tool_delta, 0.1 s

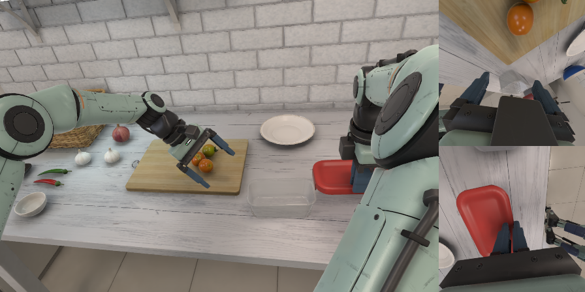R 230 472 455, 0 100 1, -10 1 -99, 11. L -74 497 583, 60 80 -9, 68 -45 59, 94. Camera 594, -8 59 80, 99 14 0

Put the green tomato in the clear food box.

R500500500500500500489 L532514478513523551469
